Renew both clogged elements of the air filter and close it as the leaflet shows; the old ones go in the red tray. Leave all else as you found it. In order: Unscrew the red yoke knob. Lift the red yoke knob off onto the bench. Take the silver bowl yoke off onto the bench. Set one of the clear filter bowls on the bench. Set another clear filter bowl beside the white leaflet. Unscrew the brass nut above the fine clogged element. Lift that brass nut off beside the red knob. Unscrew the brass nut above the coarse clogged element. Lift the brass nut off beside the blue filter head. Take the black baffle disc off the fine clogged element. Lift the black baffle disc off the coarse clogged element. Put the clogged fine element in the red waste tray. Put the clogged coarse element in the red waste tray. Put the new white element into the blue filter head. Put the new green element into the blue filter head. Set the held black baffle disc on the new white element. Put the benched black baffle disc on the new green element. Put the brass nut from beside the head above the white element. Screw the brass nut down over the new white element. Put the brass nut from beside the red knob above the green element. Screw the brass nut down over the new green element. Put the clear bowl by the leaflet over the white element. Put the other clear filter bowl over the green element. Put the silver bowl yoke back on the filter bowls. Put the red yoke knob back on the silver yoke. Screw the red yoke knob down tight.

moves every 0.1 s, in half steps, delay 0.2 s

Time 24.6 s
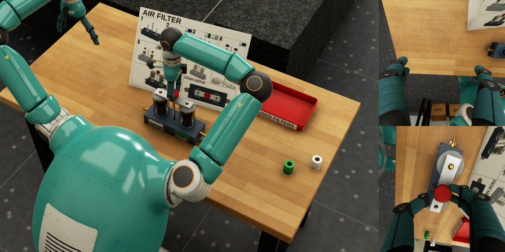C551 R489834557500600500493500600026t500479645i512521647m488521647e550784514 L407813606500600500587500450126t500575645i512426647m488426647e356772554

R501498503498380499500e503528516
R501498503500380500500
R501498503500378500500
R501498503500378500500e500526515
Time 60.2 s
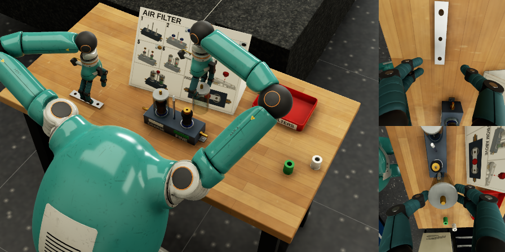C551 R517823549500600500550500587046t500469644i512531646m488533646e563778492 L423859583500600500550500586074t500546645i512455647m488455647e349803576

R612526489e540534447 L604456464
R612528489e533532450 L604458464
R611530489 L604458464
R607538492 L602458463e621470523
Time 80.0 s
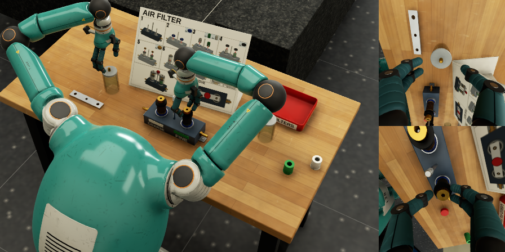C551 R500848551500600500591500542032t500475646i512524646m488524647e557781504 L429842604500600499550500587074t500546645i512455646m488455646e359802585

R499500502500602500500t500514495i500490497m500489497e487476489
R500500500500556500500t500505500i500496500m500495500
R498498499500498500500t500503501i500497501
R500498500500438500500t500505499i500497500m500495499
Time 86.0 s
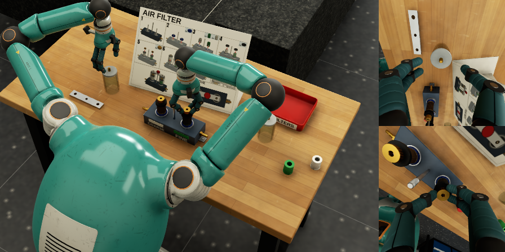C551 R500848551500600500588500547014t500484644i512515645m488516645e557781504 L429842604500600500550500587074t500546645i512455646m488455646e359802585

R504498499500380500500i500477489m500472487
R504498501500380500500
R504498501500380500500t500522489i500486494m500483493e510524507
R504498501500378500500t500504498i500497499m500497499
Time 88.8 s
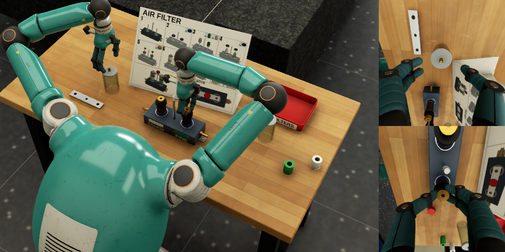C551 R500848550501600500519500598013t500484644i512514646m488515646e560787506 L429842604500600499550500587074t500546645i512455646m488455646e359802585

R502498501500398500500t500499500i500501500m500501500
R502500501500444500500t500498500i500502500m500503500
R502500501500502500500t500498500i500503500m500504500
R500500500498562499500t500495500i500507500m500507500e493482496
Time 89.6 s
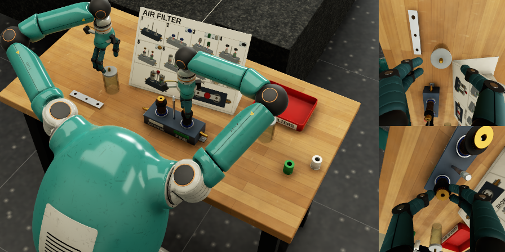C551 R500848551501600500514500599032t500475645i512524646m488524647e560787506 L429842604500600499550500587074t500546645i512455646m488455646e359802585

R498500499500622500500e488474492
R499500502500620500500
R499500502500620500500t500506500i500494500m500493500e487472489
R499500502500620500500t500507500m500494500
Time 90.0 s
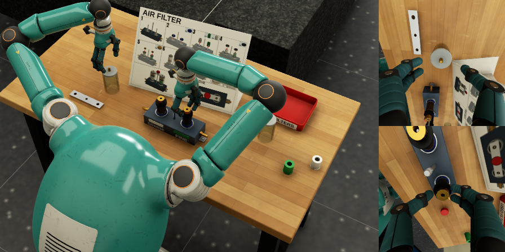C551 R500848551501600500586500551033t500475645i512524646m488524647e558781504 L429842604500600499550500587074t500546645i512455646m488455646e359802585

R500500500500602500500t500513496i500491498m500490497
R500500500502556501500t500503500i500497500m500495500e492484491
R500500500500498500500t500498501i500497501m500499500
R500500500500436500500t500509497i500493498m500493498
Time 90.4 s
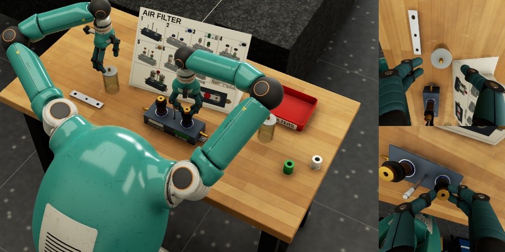C551 R500848551500600500599500485018t500483644i512518645m488517646e555777503 L429842604500600499550500587074t500546645i512455646m488455646e359802585

R501502498500396500500t500525488i500482493m500481492e514524509
R503500499500382500500t500536477i500472485m500471485
R502498501500380500500t500534478i500473486m500473486
R501498503500380500500t500534478i500472486m500473486e511528512
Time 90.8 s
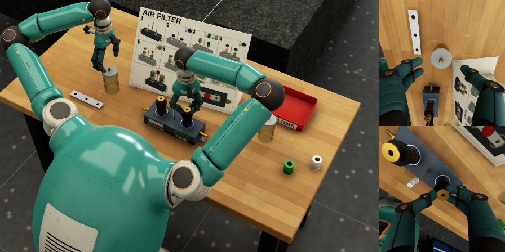C551 R500848550500600500588500547014t500485644i512516645m488515645e558781504 L429842604500600500550500587074t500546645i512455646m488455646e359802585

R501498503500378500500t500534479
R501498503500378500500e510524507
R501498504499380502500t500522489i500482493m500483493
R501498504499380502500t500504498i500497499m500497499
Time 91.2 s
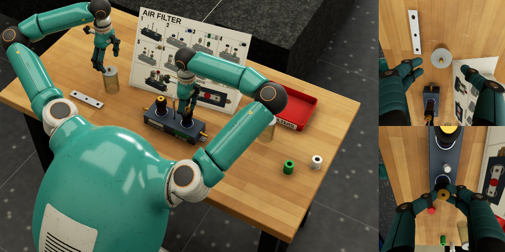C551 R500848550501600500519500598013t500485644i512516645m488514645e560787506 L430842604500600500550500587074t500546645i512455646m488455646e359802585

R501498504500396500500t500499500i500501500m500501500e506520508
R499498502500442500500t500498500i500503500m500503500
Rt500498500i500504500m500504500
Rt500496500i500505500m500506500
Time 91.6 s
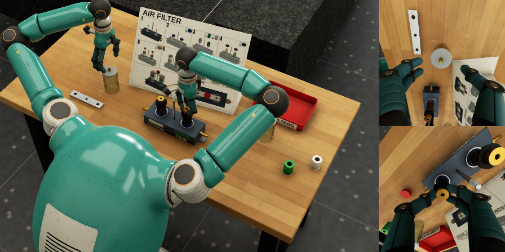C551 R501848551500600500452500588018t500481644i512517646m488516645e562791508 L429842604500600500550500587074t500546645i512455646m488455646e359802585

Rt500494501i500505501m500507501
Ri500504501
R500500500500518500500
R500500500500564500500i500502500
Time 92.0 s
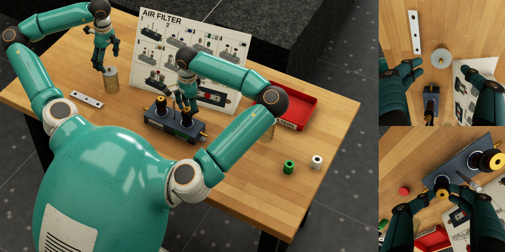C551 R501847551500600500451500587030t500476645i512522646m488523646e562791508 L429842604500600499550500587074t500546645i512455646m488455646e359802585

R498500499500604500500e492476491
R498500499500618500500i500501500
R498500499500620500500
R498500499500620500500e488470490
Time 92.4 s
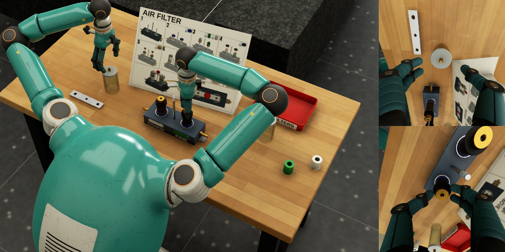C551 R500848551500600500513500599032t500475645i512524646m488524646e560787506 L429842604500600499550500587074t500546645i512455646m488455646e359802585

R497500501500622500500
R497500501500622500500
R497500501500620500500t500506500i500494500m500494500e484472491
R499498502501620498500t500505500i500497500m500498500
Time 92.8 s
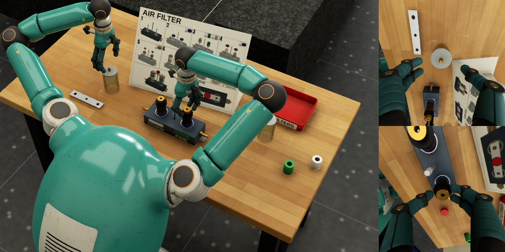C551 R500848551500600499586500551032t500475645i512524646m488524646e558782504 L429842604500600499550500587074t500546645i512455646m488455646e359802585

R499498502500602500500t500513495i500490497m500490497
R499500502500556500500t500504500i500496500m500496500
R502500501500500500500t500503501i500496501
R501500498500438500500t500505499i500497499m500496499e508510502
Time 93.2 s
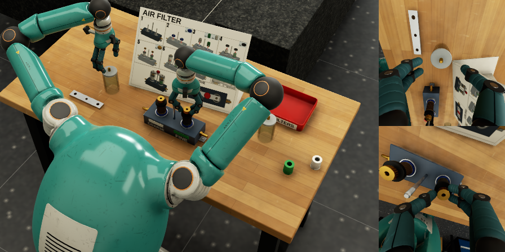C551 R500847551500600499599500486018t500483644i512518645m488518645e555777503 L429842604500600499550500587074t500546645i512455646m488455646e359802585

R501502498500396500500t500520490i500485494m500485494
R501502498500380500500t500527485i500480491m500479491
R502500501500380500500t500528483i500477490m500478490e514526509
R502498501500380500500t500531481i500475488m500476489
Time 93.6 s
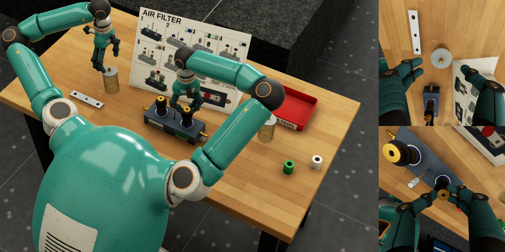C551 R500848551500600500588500547014t500485644i512516645m488517645e558782504 L429842604500600499550500587074t500546645i512455646m488455646e359802585

R502498501500378500500t500532479i500475487m500475487
R502498501500378500500e512528508
R503498503500380500500t500521490i500485494m500484494
R503498503500380500500t500504499i500498500m500497500e508522507
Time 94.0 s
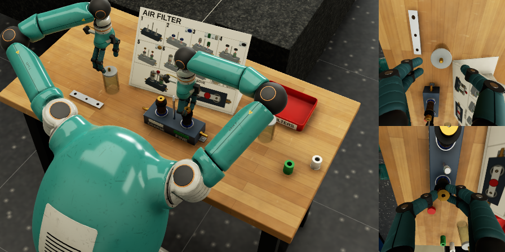C551 R500848550500600500519500598013t500485643i512514645m488516645e560787506 L429842604500600499550500587074t500546645i512455646m488455646e359802585

R503498503500398500500t500499500i500502501m500501500
R503498503500444500500t500498500i500503500m500503500
R501500503500502500500t500498500i500504500m500504500
R499500502500562500500t500496500i500506500m500505500
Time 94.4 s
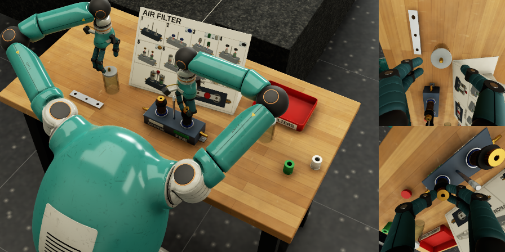C551 R500847550500600500452500588018t500482645i512517646m488518646e562791508 L429842604500600500550500587074t500546645i512455646m488455646e359802585

R498500499500604500500t500494500i500506500e492474491
R498500499500618500500t500493501i500505501m500504501
R498500499500620500500t500496501
R497500501500620500500e488472490
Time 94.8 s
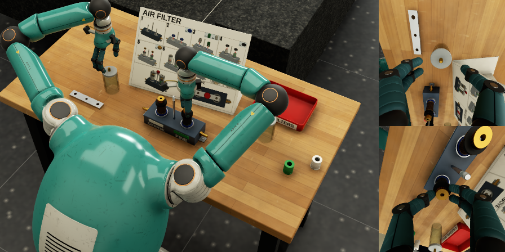C551 R500847551501600500514500599029t500476645i512523646m488522646e560787506 L429842604500600499550500587074t500546645i512455646m488455646e359802585

R497500501500620500500
R497500501502622501500e487470488
R497500501502620501500t500507500i500494500m500493500
R499500502500620500500t500505500i500497500m500498500
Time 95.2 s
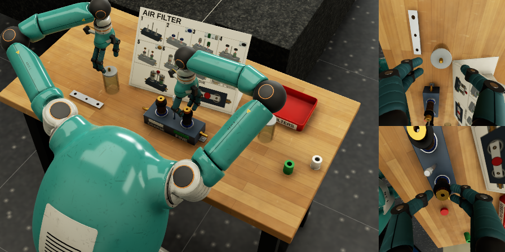C551 R500848551500600500586500551033t500474646i512524647m488524647e558781504 L429842604500600499550500587074t500546645i512455646m488455646e359802585

R499500502500602500500t500514495i500489497m500489497e486474491
R499498502500556500500t500505500i500495500m500495500
R500498500500498500500t500503501
R501500498500438500500t500507498i500495499m500494498
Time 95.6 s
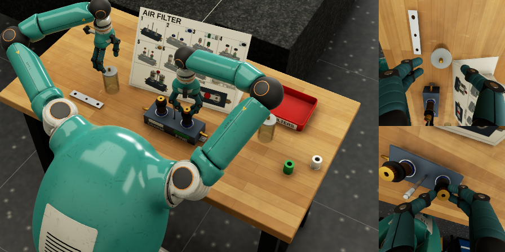C551 R500847551500600500599500486017t500483644i512517646m488518646e555777503 L429842604500600499550500587074t500546645i512455646m488455646e359802585

R501502498500396500500t500522488i500483492m500482492e515524507
R503502499500382500500t500533479i500473487m500474487
R503500499500380500500t500531480i500476488
R503498499500380500500t500532479i500476488m500474487e512526508
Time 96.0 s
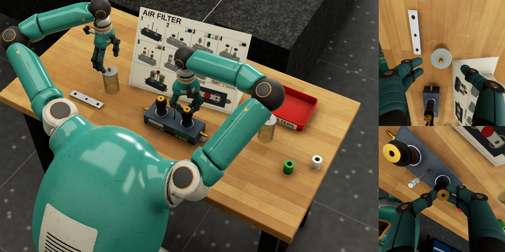C551 R500848551500600500588500547014t500485644i512515645m488516646e558781504 L429842604500600499550500587074t500546645i512455646m488455646e359802585

R504498501500378500500m500473486
R504498501500378500500
R503498503500380500500t500521489i500485494m500483493e510524507
R503498503500380500500t500504498i500497499m500497499
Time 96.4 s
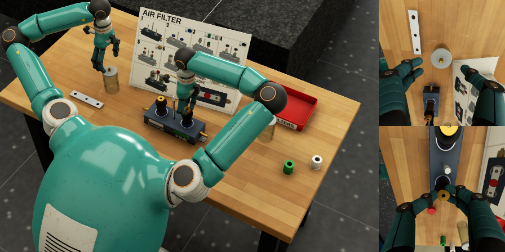C551 R500848550500600500519500598013t500485644i512514645m488516645e560788506 L429842603500600500550500587074t500546645i512455646m488455646e359802585

R503498505500398500500t500499500i500501500m500501500
R501498503500444500500t500498500i500503500m500503500
R501498503500502500500t500498500i500504500m500504500
R499500502500562500500t500497500i500506500m500506500e494480494
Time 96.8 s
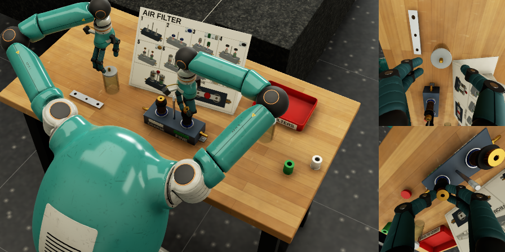C551 R500847550500600500452500588018t500481644i512516645m488517646e562792508 L429842604500600500550500587074t500546645i512455646m488455646e359802585

R498500499500604500500t500495501i500507501m500505501
R498500499500618500500t500494501m500504501
R498500499500620500500t500496501e490474491
R497500501500620500500
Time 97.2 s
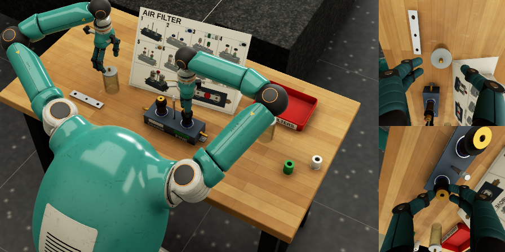C551 R500847551500600500514500599029t500477645i512523646m488523646e560788506 L429842604500600499550500587074t500546645i512455646m488455646e359802585

R497500501500622500500m500501500e486470491
R499500502500620500500
R500498500500620500500t500507500i500494501m500493500
R499500502500620500500t500505499i500498500m500497499e485470489
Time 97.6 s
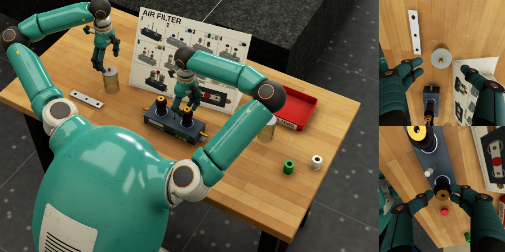C551 R500847551500600500591500542032t500475646i512524646m488524647e558782505 L429842604500600499550500587074t500546645i512455646m488455646e359802585

R499500502500602500500t500514495i500490497m500489497
R499498502500556500500t500505500i500495500m500495500
R500500500500498500500m500497501
R501500498502438501500t500507498i500495499m500495499
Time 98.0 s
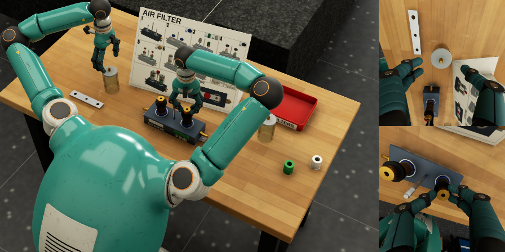C551 R500847551500600499599500485017t500483644i512518645m488518646e555777503 L429842604500600499550500587074t500546645i512455646m488455646e359802585

R501502498500396500500t500522489i500483493m500483493e513522506
R501500498500380500500t500533478i500474486m500473486
R503500499500380500500t500532480i500476488m500475487
R503500499500380500500t500534478i500474487m500471486e514526509
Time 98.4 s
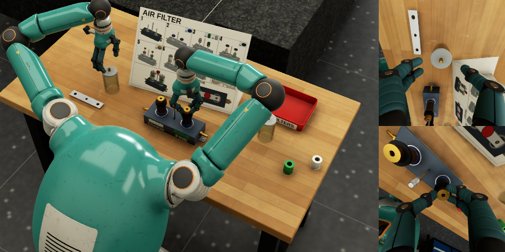C551 R500847551500600500588500547014t500485644i512515645m488516646e558781504 L429842604500600499550500587074t500546645i512455646m488455646e359802585

R504498499500380500500m500471486
R504498501500380500500
R504498501500380500500t500522489i500484494m500482493e510526507
R503498503500378500500t500504498i500497499m500497499
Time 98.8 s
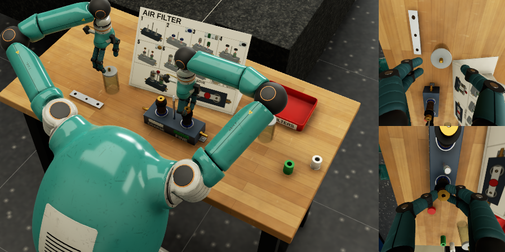C551 R500847550500600500519500598013t500485644i512514645m488516645e560788506 L429842604500600500550500587074t500546645i512455646m488455646e359802585

R503500503500398500500t500499500i500501500m500501500
R503500503500444500500t500498500i500502500m500503500
R501500503500482500500t500498500i500503500m500504500
Rt500496500i500505500m500505500
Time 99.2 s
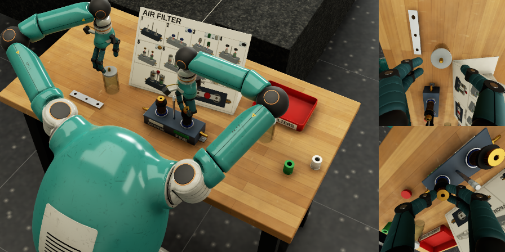C551 R500847550500600500452500588018t500482644i512516645m488518646e562792508 L429842604500600499550500587074t500546645i512455646m488455646e359802585

Rt500494500i500507500m500505500
Rt500494501i500506501m500504501
R498500499500518500500t500496501e495486496
R498500499500564500500
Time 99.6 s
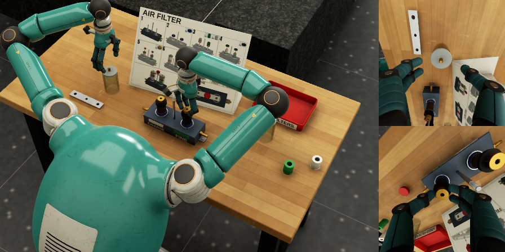C551 R501847551500600500453500588031t500476645i512523646m488523646e562792508 L429842604500600499550500587074t500546645i512455646m488455646e359802585

R499500497500604500500
R498500499500618500500
R498498499500620500500e488470490
R497498501500620500500
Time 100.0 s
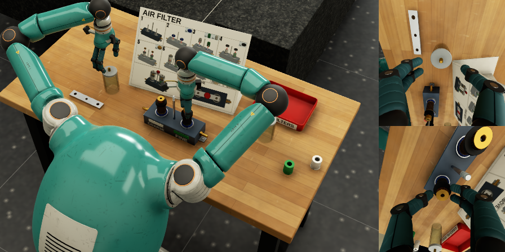C551 R500847550500600500513500599032t500475645i512524646m488524647e560788507 L429842604500600499550500587074t500546645i512455646m488455646e359802585

R499498502500620500500
R499500502500620500500e486472491
R500500500500622500500t500506500i500494500m500493500
R497500501502622501500t500505500i500498500m500497500
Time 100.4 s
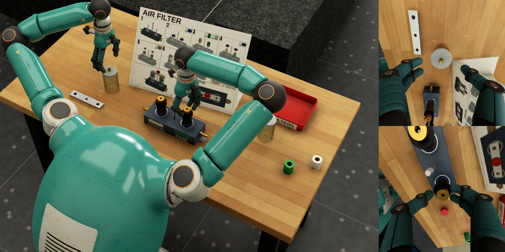C551 R500847551500600499586500552032t500475645i512524646m488524647e558782505 L430842604500600499550500587074t500546645i512455646m488455646e359802585

R499500502502602501500t500513496i500490498m500489497e487474489
R500500500500556500500t500504500i500496500m500495500
R500500500500498500500t500503501i500496501
R500500500500436500500t500504499i500497499m500497499
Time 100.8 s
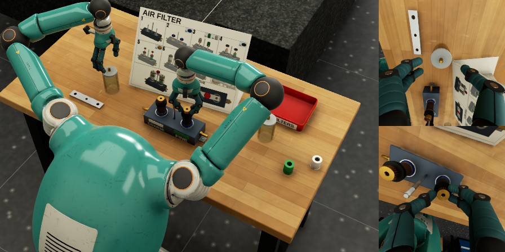C551 R500847551500600500599500485018t500483644i512518646m488517646e555777502 L429842604500600499550500587074t500546645i512455646m488455646e359802585

R501500498500396500500t500520491i500485494m500485494e512524508
R501498498500382500500t500528484i500478490m500478490
R501498498500380500500i500480491m500479490
R502496501500380500500t500529482i500477489m500476488e512526510
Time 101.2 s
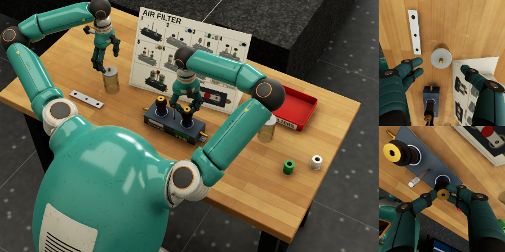C551 R500847551500600500588500547014t500484644i512516646m488516646e558781504 L429842604500600499550500587074t500546645i512455646m488455646e359802585

R502498501500380500500t500532480i500474487m500473486
R502498501500380500500e510524509
R502500501500378500500m500472486
R502498501500378500500m500471485
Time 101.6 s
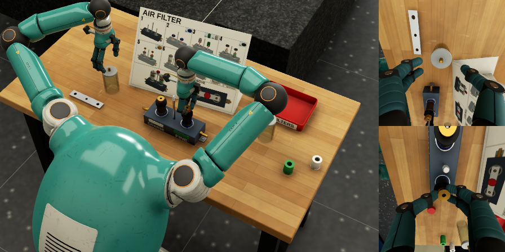C551 R500847551500600500519500598013t500486643i512515645m488517646e560787506 L429842604500600499550500587074t500546645i512455646m488455646e359802585

R502498501500398500500e504520508
R500494500500444500500
R500492500
R500494500500498500500
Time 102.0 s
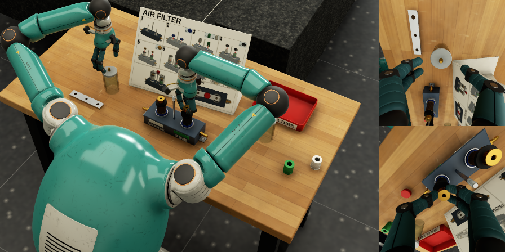C551 R500846551500600500452500588013t500486643i512515645m488516646e562791507 L430842604500600499550500587074t500546645i512455646m488455646e359802585

hold
hold
R505490497500516500500t500529482i500476488m500473486 L512500489500502500500t500492500i500507500m500507500
R514482490500532500500t500526485i500478490m500475488 L526498477t500487500i500512500m500512500
R535494475500544500500t500525486i500479490m500476488 L546498460500504500500t500488500i500512500m500512500
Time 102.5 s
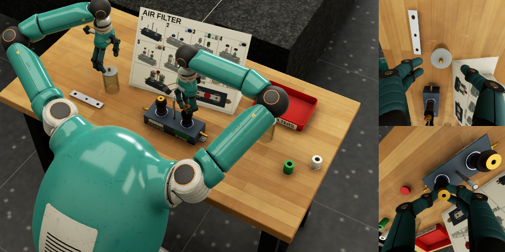C551 R500845551500600500452500588013t500486643i512515645m488516646e562791507 L430842603500600499550500587074t500546645i512455646m488455646e360802585

R556516463500552500500t500523487i500480491m500477489 L564498445500504500500t500488500i500512500m500512500
R571532455500554500500t500522488i500481492m500478490 L577494434500506500500t500490500i500511500m500511500e566488529
R577542449498556499500t500522489i500482492 L584492428t500494499i500505499m500505499e579484529
R578546447498556499500t500521489m500479490 L584492428500504500500t500498500i500502500m500502500e586482525
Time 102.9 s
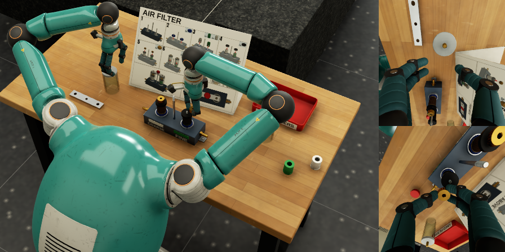C551 R509846545500600501485499599013t500486643i512515645m488517646e569791496 L441842594500600500552500585046t500531645i512468647m488469647e370801590

R578550447500556500500i500483493 L583494430500504500500t500496499i500504499m500504499
R579550447500554500500t500521490m500480491 L583496430498504499500t500486496i500512497m500512497
R578552447500552500500e524520405 L585498430498504499500t500498500i500501500m500502500
R573556450500540500500 L582502432501504498500t500490498i500508499m500508499
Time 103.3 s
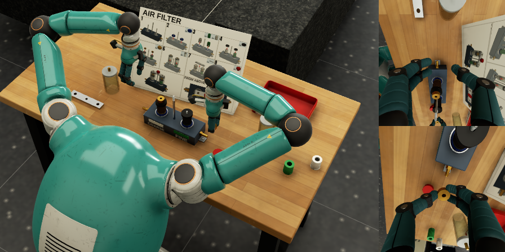C551 R526856534500600500526500597014t500485643i512516645m488517646e578797476 L459840579500600500555500584034t500526644i512474646m488474646e391798595

R565558453500524500500 L574508437501504498500t500507503i500496502m500496502
R549556465 L549522457
R529548480 L526534479t500501502i500501501m500501501
R511534493501500498500 L506534494i500509501m500505501
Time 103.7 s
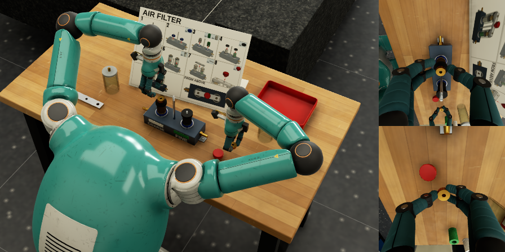C551 R541868524499600500550500587014t500485644i512515645m488516646e581802460 L476841565500600500557500582024t500520644i512479646m488479646e409796596

R501524498t500516493i500488495m500485494 L500526500t500495500m500506500
Rt500505498i500496499m500495498 L499514502t500498500i500505500m500505500
R500504500t500499500i500501500m500501500 Lt500499500m500502500
Rt500498500i500502500m500502500 Lt500492497i500506497m500505498
